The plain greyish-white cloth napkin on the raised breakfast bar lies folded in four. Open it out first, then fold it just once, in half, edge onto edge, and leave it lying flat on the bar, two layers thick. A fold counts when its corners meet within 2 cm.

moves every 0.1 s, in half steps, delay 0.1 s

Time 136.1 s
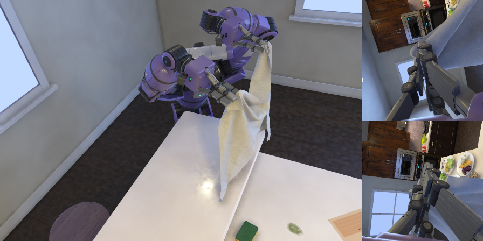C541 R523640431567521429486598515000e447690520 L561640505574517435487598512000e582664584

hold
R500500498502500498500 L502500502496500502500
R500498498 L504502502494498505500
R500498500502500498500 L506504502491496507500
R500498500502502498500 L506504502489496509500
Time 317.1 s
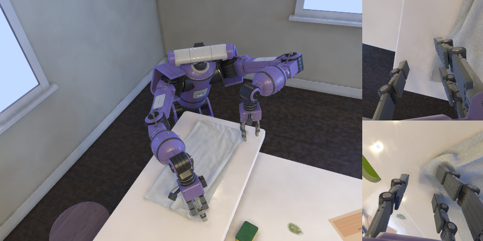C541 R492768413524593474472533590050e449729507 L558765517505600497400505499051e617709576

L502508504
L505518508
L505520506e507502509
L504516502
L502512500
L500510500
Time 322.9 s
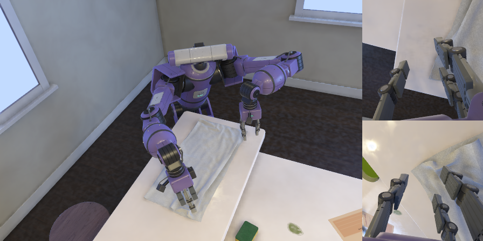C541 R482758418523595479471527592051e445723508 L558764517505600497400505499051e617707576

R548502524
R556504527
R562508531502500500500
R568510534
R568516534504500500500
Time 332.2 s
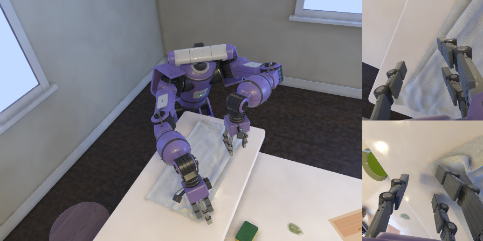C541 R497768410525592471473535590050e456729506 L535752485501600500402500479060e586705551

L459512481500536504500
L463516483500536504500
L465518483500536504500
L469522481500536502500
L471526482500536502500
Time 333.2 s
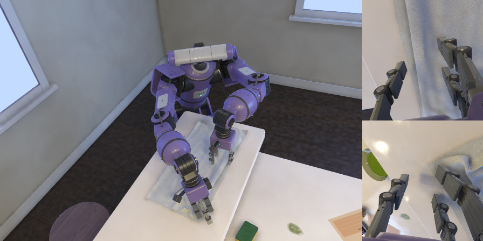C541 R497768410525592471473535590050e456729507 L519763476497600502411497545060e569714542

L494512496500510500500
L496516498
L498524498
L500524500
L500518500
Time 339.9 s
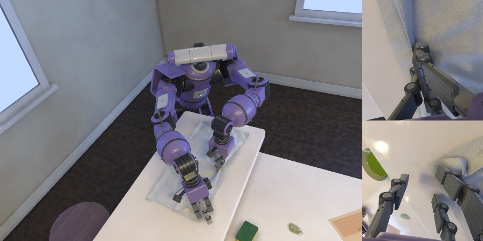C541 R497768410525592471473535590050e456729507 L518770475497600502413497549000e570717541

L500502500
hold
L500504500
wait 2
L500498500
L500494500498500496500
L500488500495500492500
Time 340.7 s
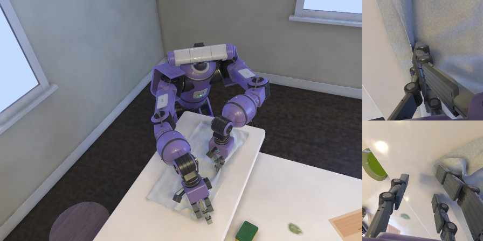C541 R497768410525592471473535590050e456729507 L518771475497600502413497549000e570717541

L500480500493500489500
L500476500493500487500
L502474500493500485500
L502474500491500483500
L502476500491500483500
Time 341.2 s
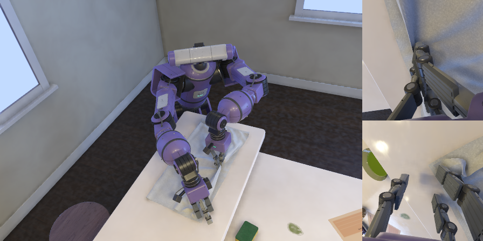C541 R497768410525592471473535590050e456729507 L518765475508600495413509549000e567712542

L502480500493500483500
L502486498493500485500
L502492500495500490500
hold
hold
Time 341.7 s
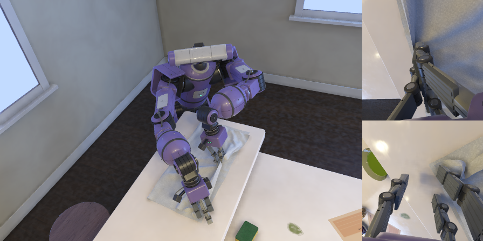C541 R497768410525592471473535590050e456728507 L518761475521597488415524548000e564708543

hold
hold
L500504502496500494500
L500510502493500487500
L500512504491500483500
L500514504491500483500
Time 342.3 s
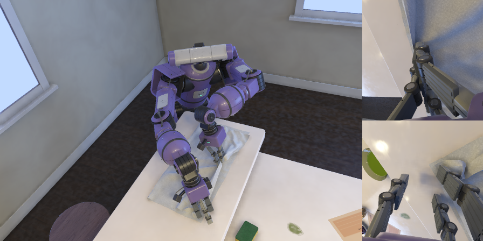C541 R497768410525592472473535590050e456728507 L518762475527595484417531547000e562707543

L502514502491500483500
L502514502493500483500
L502510502493498485500
L502508500493498487500
L502506500
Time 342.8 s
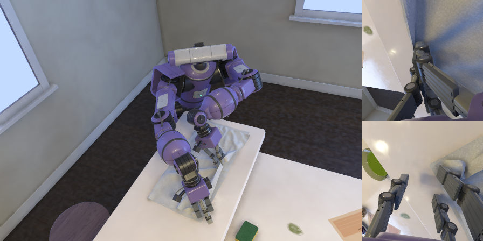C541 R497768410525592472473535590050e456728507 L518765476539589477422545544000e559706543

hold
hold
L502502502500500500540
L500500502500500500540
L502500500502500500540
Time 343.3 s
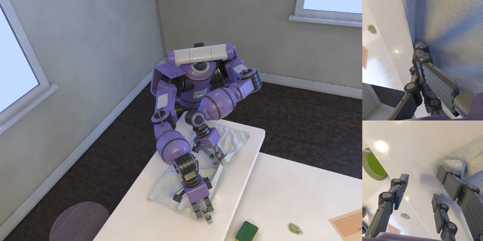C541 R497768410525592471473535590050e456728507 L518766476542587475424549543000e559706543

L500500500502500500540
L500502498500500500540
L500502498500500500524
hold
L500500500
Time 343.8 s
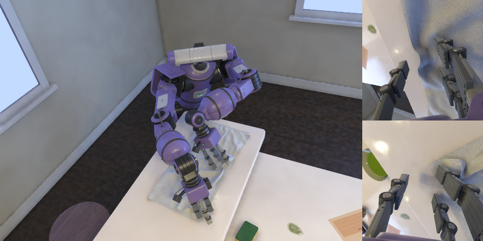C541 R497768410525592471473535590050e456729506 L519766476542588476424548543052e559706542

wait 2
L500498500
L500496500
L498494500
L498488500502498502500
L496482500503500508500
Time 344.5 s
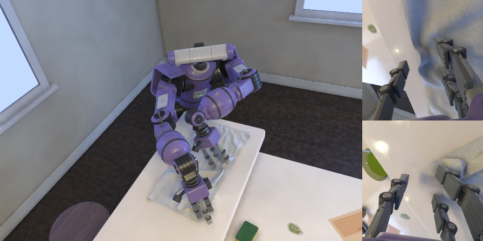C541 R497768410525592471473535590050e456729506 L518764476542588476424548543052e558706543

L500474500509500517500
L506466502514500525500
L512464501516500529500
L516464499518500532500
L516470497518500532500
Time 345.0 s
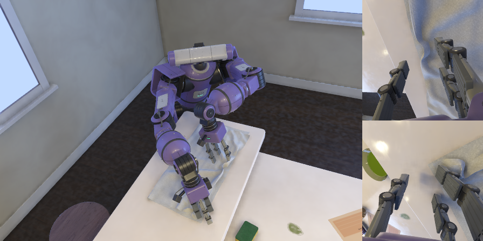C541 R497768410525592471473535590050e456729507 L519756476523596487416527547052e564705544

L516478495516500527500
L510490497509500515500
hold
L498502500500500500500
hold
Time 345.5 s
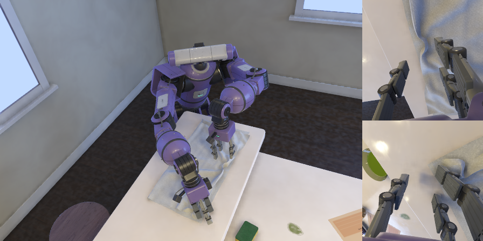C541 R497768410525592471473535590049e456729506 L522752476508600496413509549052e568706544

L500502496500500500460
L503506486498506498460
L506512474498514496460
L507516462496520496500
L510518455495524494500
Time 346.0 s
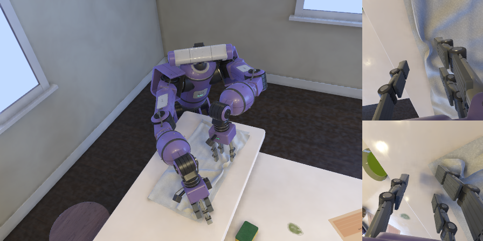C541 R497768410525592471473535589049e456729506 L523754472509599495417510555048e566707543

L510520453495524494460
L508522452495524494500
L504528456495524494500
L501532462493522493500
L495536467492520495500
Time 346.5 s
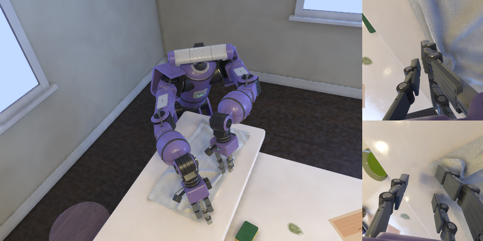C541 R497768410525592471473535589050e456729506 L525760460512599488432517572004e558712540

L490536477494518496500
L483532493496514498500
L479524508496510500500
L480514526
L481506539502502500500
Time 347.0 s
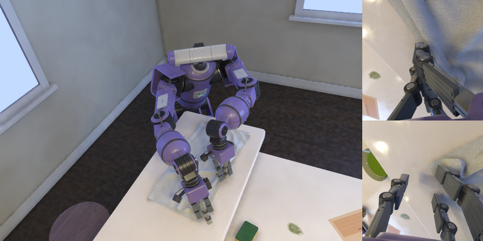C541 R497768410525592471473535590049e456729506 L521768458513598482443522579000e558716539

L490500543504500502500
L500500546504500504500
L516502547506500504500
L522502546506500502500
L524500546506500502500e549488518
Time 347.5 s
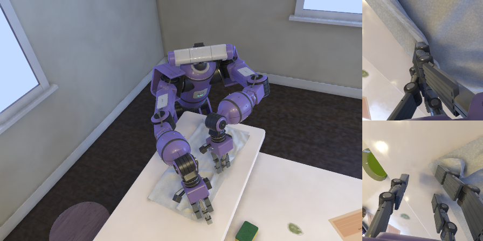C541 R497768410525592471473535590049e456729506 L521769470511598485443519580000e569714542

L524500546506500504500
L527500544506498504500
L529500544508496505500
L527494540508490505500
L525486534508486505500
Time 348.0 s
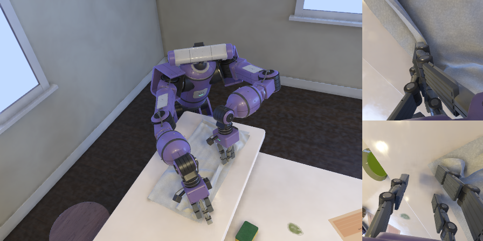C541 R497768410525592471473535589050e456728507 L528768482507599489441513579000e583712547

L520474526508480505500
L516464519506472502500
L511458513506470502500
L509456509508470503500
L509466507506476502500
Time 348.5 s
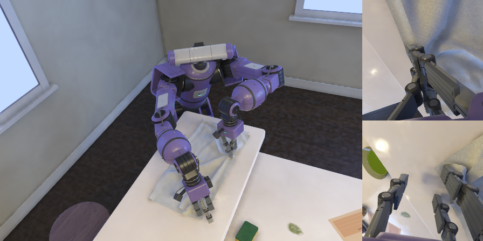C541 R498767411526593472473535590052e457728507 L532760488505600494424507564000e588709551

L507478507504484500500
L507488507
hold
hold
hold
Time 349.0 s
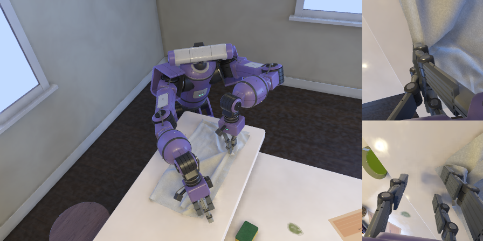C541 R498767411526593473474534590052e457728507 L532756488504600495418505557000e587706551

hold
L506498504504500498500
L502502498
L499508490
L499516484
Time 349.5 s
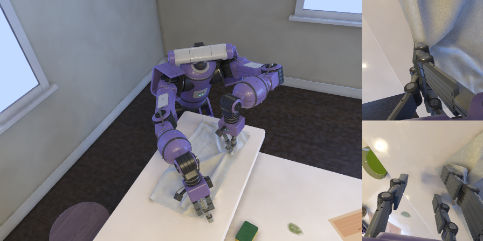C541 R498767411525593473474534590052e457728507 L532756487503600496418505557000e587707551

L498522480
L498530480
L499534482
L501534484
L501532486
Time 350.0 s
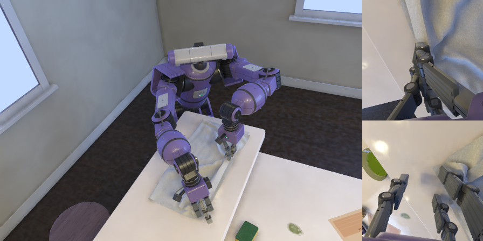C541 R497768411525593472473535590050e457728507 L532763483504600497418505557000e584710548

L501528490
L500522494
L500514496
hold
hold
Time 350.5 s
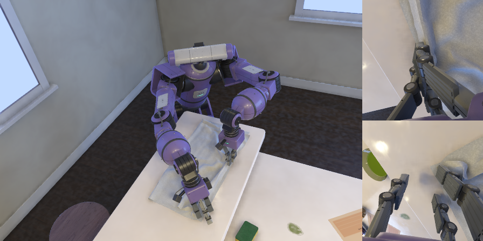C541 R497768410525593471473535590050e456728507 L532769481504600497418505557000e583714547

hold
L500500500500500500540
L500500500500500500540
L500500500500500500540
L500500498500500500540
L500502498500500500540
L500502500500500500540
L500502500500500500531
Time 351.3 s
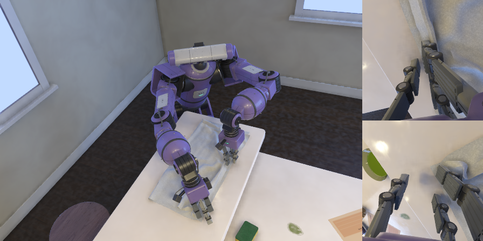C541 R497768410525592471473535590050e456728507 L532769481504600497418505557030e583714547

hold
hold
L500500500
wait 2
L500498498
L500494498
L500490500
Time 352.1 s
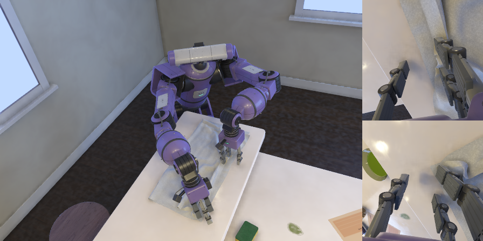C541 R497768410525592471473535590050e456728507 L532768481504600497418505557051e583713547

L500488500
L500484500
L500480498
L500478498
hold
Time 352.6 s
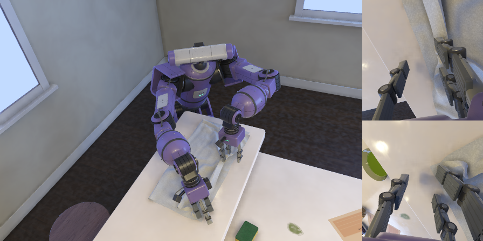C541 R497768410525592471473535590050e456728507 L532764481504600497418505557051e583712547

hold
L502502500
hold
hold
L513498509500492500500
L528496520498482500500
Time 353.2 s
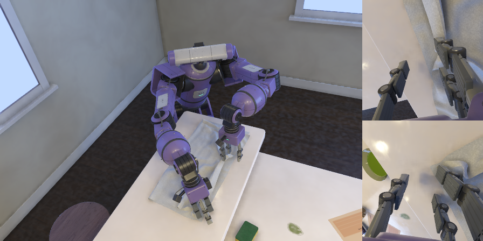C541 R497768410525592471473535590050e456728507 L532763481504600497417505556051e583711547

L540494527498478502500e544486528
R500504498 L547494534500476502500
L553494540500472500500
L558496547502470500500
L562500551502468500500
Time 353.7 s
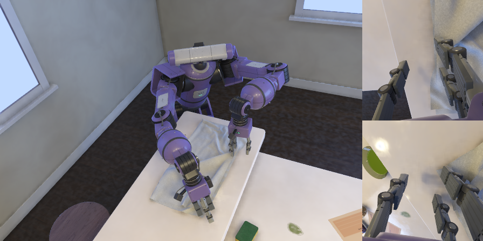C541 R497767411525593472473535590051e457728507 L544762490504600495406506534051e594708555

L556502551500468500500
L552508550502470500500
L546512548502474500500
L539514543502478500500
L529514536502482500500
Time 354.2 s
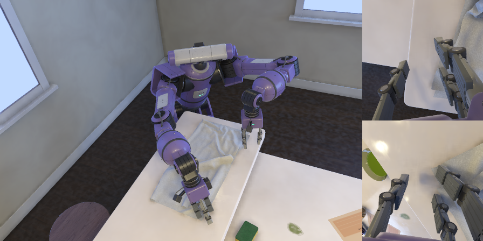C541 R497768410525593471473535590050e456728507 L558763503505600496400505507051e610708567

L520510526502488500500
L513508515500492500500
L507514507e505498508
L502520502
L500520498
